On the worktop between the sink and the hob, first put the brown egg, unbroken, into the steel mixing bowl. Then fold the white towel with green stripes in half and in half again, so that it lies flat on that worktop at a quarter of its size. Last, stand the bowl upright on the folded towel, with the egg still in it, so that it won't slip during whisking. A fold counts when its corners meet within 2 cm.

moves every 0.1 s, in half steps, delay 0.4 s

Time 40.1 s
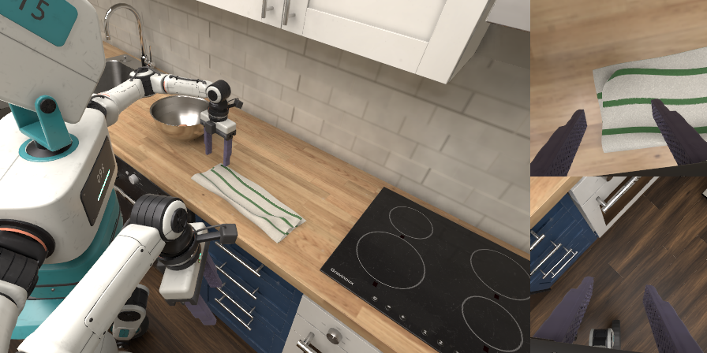C540 R490653329528596504496505400064e444595256 L474683484500600500577500436083e406628513

L502548501497498497500
L502548501
L502544501499498498500
L500536500
L500530500
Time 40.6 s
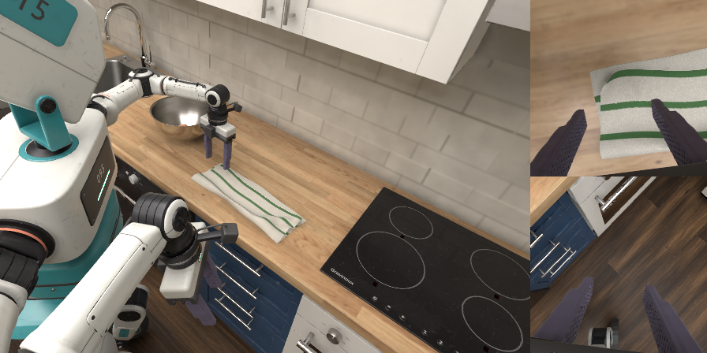C540 R490653329527596503496505400064e444595257 L474688484501600499577498437086e405629514

L502524499
L508514494
L516506488500500500478
L521506483
L524506482499502498460e520504495
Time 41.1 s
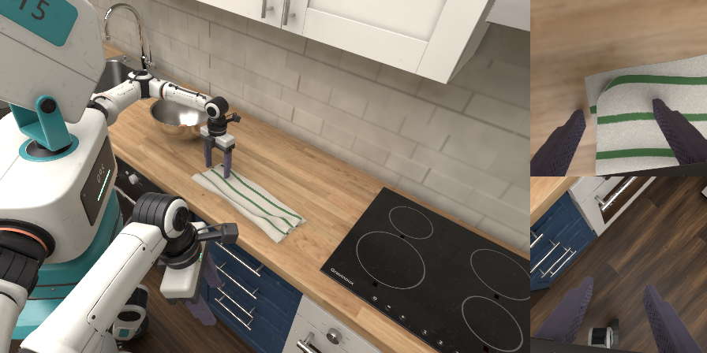C540 R490653329527596503496505400064e444595257 L474699484502600498578497437086e403631514

L522506481499502498460e520500495
L520506481498500499490
L519506483499500502490
L519506485499500502490
L511506491500500500490
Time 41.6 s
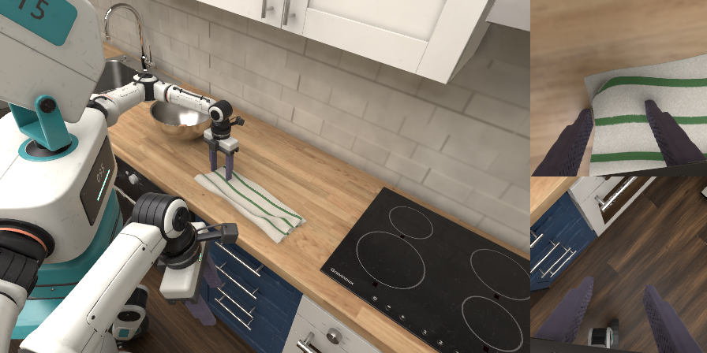C540 R490653329527596503496505400064e444595257 L479699481503600498578497437056e407632513

L503506497500500500490
L501506498500500500490
L501506498499500502490
L498506499499500502490
L498506501500500500490
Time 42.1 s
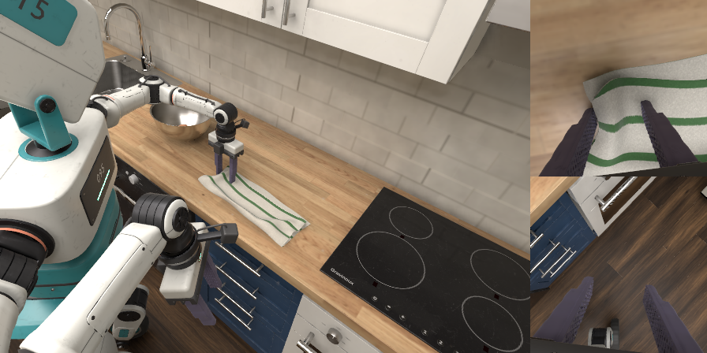C540 R490653329527596503496505400064e444595257 L483699478503600498578496437057e413634511

L497506503499500502490
L497506503501500502490
L498508501501500502490
L498508501499500502490
L498508501499500502490
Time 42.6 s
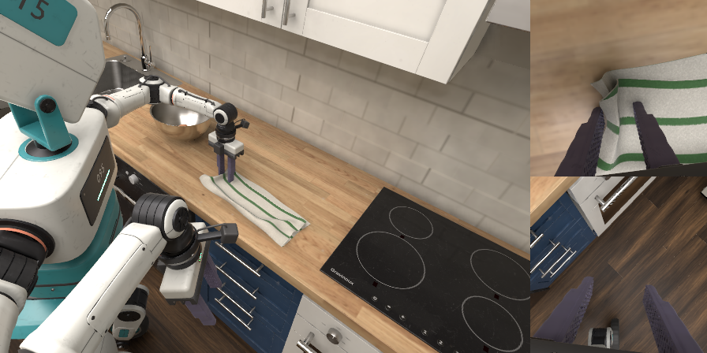C540 R490653329527596503496505400064e444595257 L483699477504600498578496437029e413634511

L498508501501500502491
L498508499499500502495
L498508499499500502495
L498508499499500502495
hold
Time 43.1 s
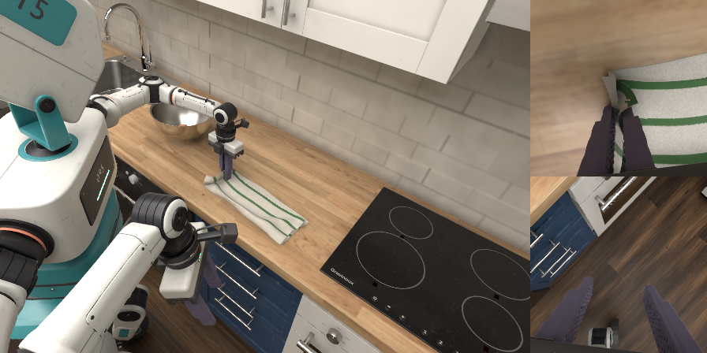C540 R490653329527596503496505400064e444595257 L483699477503600498578496437010e413634511

hold
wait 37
L504490495
L507468490501498502500
L512444487501496502500
L514430481501496502500
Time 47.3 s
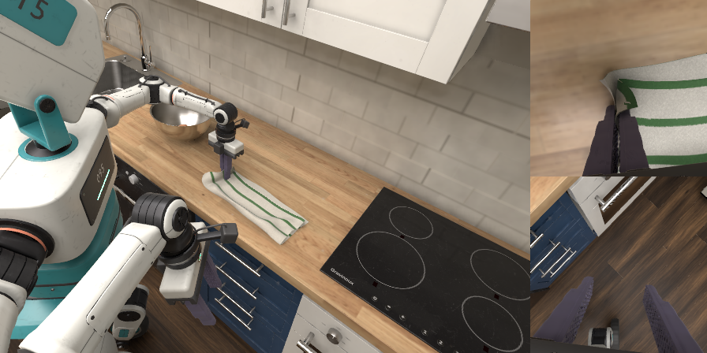C540 R490653329527596503496505400064e444595257 L483699478503600498578497437004e413634511

L519430476501494502500
L525434472501494502500
L533440466501494502500
L539446459501494502500e560476471
L542454454501492502500e556466470
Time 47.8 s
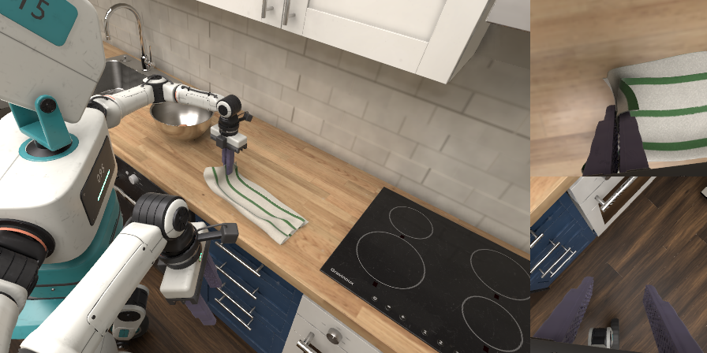C540 R490653329527596503496505400064e444595257 L485688475501600499579498439004e418632510

L545460452500492500500e555460468
L549470449501492498500e553462461
L553482451501492498500e551474458
L558494450500494500500
L559506452500494500500
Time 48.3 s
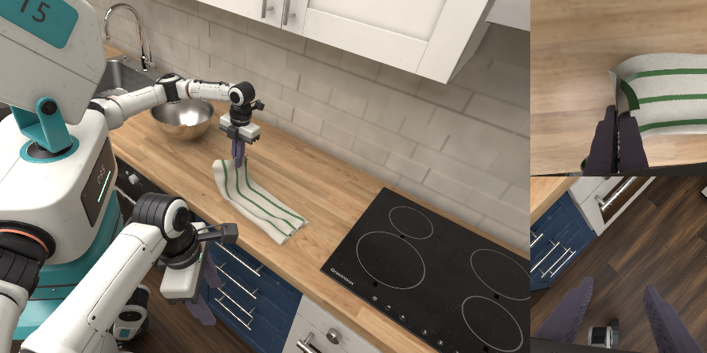C540 R490653329527596503496505400064e444595257 L494673464499600500583501444004e433626502

L556514456501494498500
L553518459501494498500
L550522462499496498500
L545526467499496498500
L539528473
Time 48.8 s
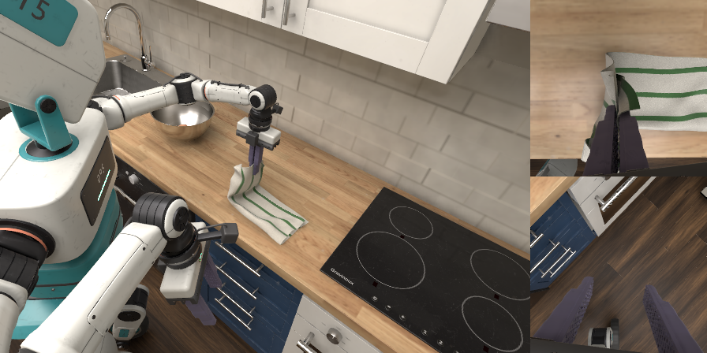C540 R490653329527596503496505400064e444595257 L509669451499600500587501450004e448620490

L536528477501498498500
L533530478
L533528478
L530526481
L525522484500498500500
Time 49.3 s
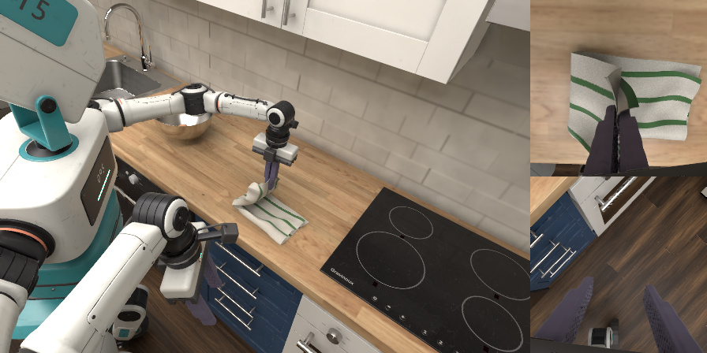C540 R490653329527596503496505400064e444595257 L522675441499600500588500453004e457622477

L513514491
hold
L500500500501500498500
hold
hold
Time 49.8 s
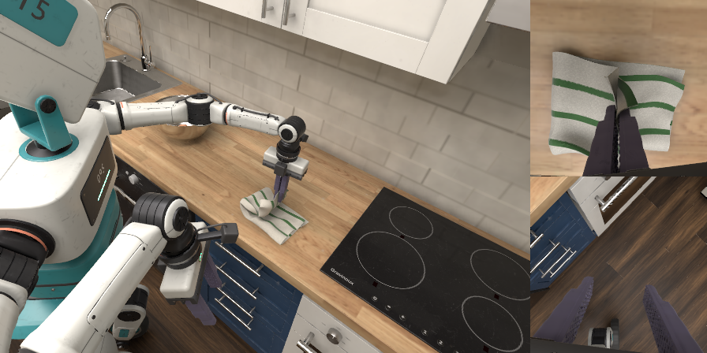C540 R490653329527596503496505400064e444595257 L530682436499600500589501454004e463624466

hold
hold
hold
hold
hold
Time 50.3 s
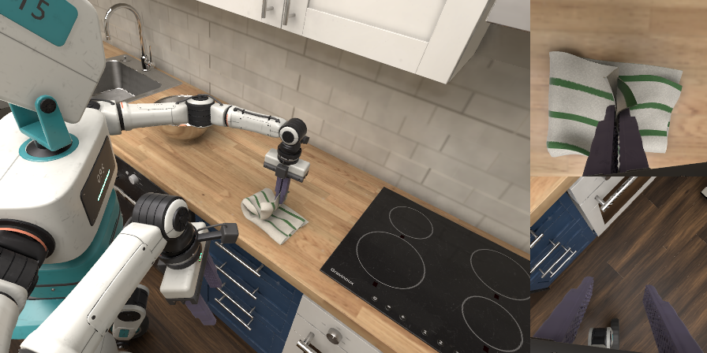C540 R490653329527596503496505400064e444595257 L530683435500600500589500454004e463624466

hold
L506512493500506500500
L511526484500512500500
L514536481500516500500
L513536483500518500500
L512532487500516500500
L511526491500512500500
L505516495501506498500
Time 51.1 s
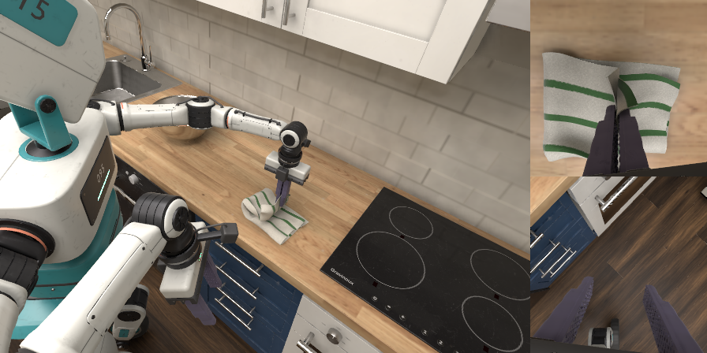C540 R490653329527596503496505400064e444595257 L531685433500600500587500451004e463626464

hold
hold
hold
hold
hold
